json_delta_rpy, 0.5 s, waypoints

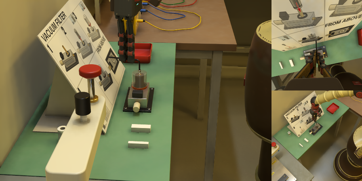R 509 326 133, 2 3 -100, 3 -100 -3, 3. Camera 76 1458 616, 31 -84 -44, -94 -33 -1

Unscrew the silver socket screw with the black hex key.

{"arm": {"position": {"x": -4.7, "y": 13.2, "z": 0.0}, "rotation": {"roll": -0.1, "pitch": -0.3, "yaw": 22.5}, "grip": 0.00}}
